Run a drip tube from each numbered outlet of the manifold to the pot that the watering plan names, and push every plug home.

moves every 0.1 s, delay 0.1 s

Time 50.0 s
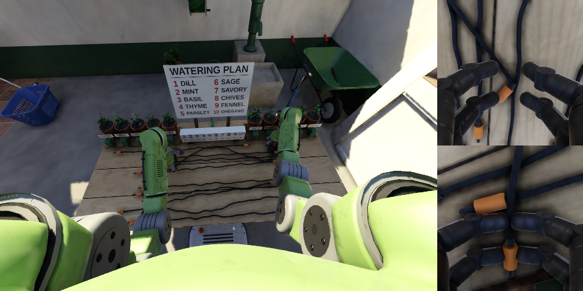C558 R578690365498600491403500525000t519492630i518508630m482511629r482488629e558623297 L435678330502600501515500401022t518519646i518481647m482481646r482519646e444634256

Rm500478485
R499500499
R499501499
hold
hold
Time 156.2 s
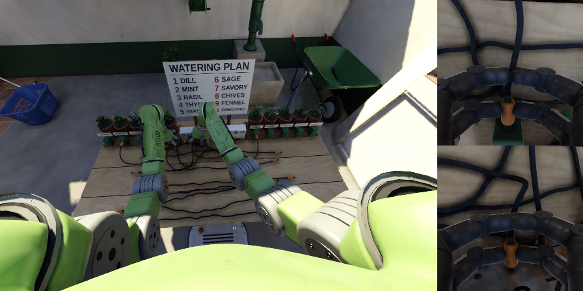C558 R466675361472596492405471494000t518497630i518506630m482512630r482488630e519623299 L426675357501600496400501492000t519507630i518493630m482487629r482509629e439626285

R500499504
R500498505
R500498505
R500498506
R501498507
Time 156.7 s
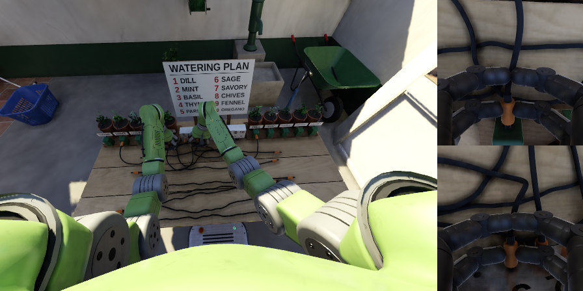C558 R466675362472595491405471494000t518497630i518506630m482512630r482488630e519622300 L426675358501600496400501492000t519507630i518493630m482487629r482509629e439626286

R501498508
R500499508
R500499507
hold
R500499507
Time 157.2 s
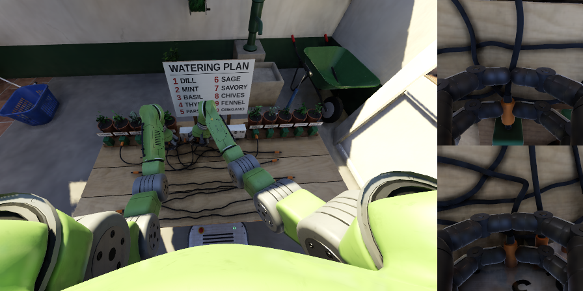C558 R466675364471595492405471494000t518497630i518506630m482512630r482488630e518621301 L426675358501600496400501492000t519507630i518493630m482487629r482509629e439626286

hold
R500499506
R501499503
R501499501
R501499498
R501499497
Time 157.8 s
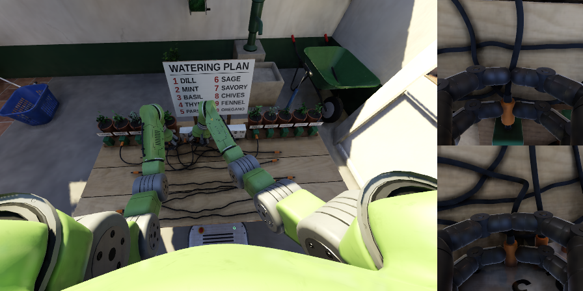C558 R466675363471595492405471494000t518497630i518506630m482512630r482488630e519622301 L426675358501600496400501492000t519507630i518493630m482487629r482509629e439626286

L500499500
hold
hold
hold
L501499500
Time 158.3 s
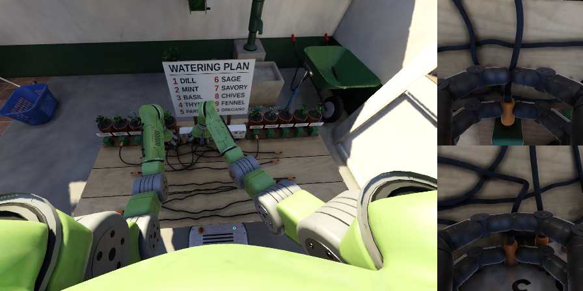C558 R466674362472596492405471493000t518497630i518506630m482512630r482488630e519622299 L426675357501600496400501493000t519507630i518493630m482487629r482509629e439626285

L501499502
hold
L500499503
L500498503
L500498503
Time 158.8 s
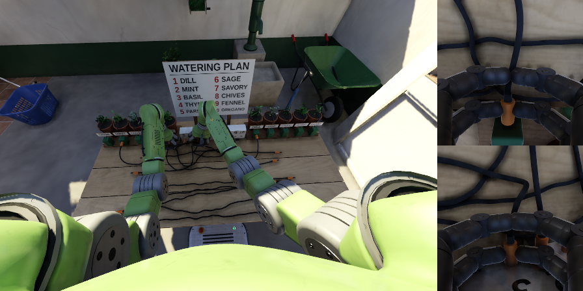C558 R466674362472596492405471493000t518497630i518506630m482512630r482488630e519622299 L426676358501600496400501493000t519507630i518493630m482487629r482509629e439626286

L501498504
L500498505
L500497505
L500498505
L501498504
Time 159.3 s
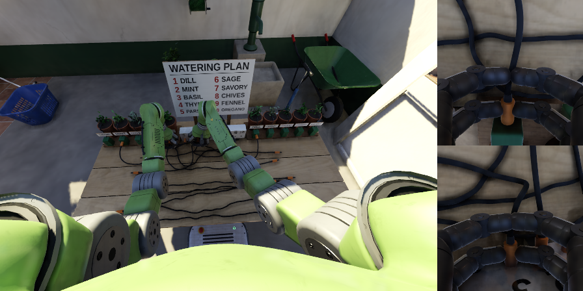C558 R466674363472596492405471493000t518497630i518506630m482512630r482488630e519622299 L426675360501600496400501493000t519507630i518493630m482487629r482509629e439625287

L501498504
Lt500481485
hold
L501498501
L501498499
